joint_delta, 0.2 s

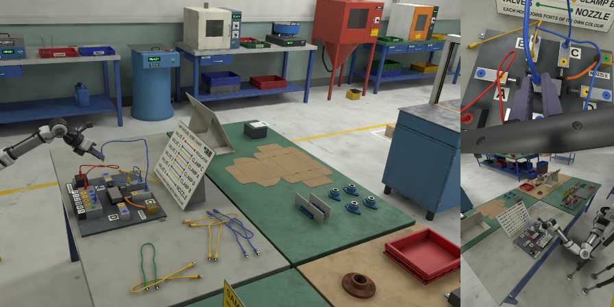R joints -102 66 68 109 -65 -75 -28, 674 414 223, 66 16 -73, 44 -87 21, 13. Torso joints 684. Base. Camera 612 -1235 1003, 34 84 -43, 93 -35 5

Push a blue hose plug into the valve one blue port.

R448486547544544518557488 B500500500
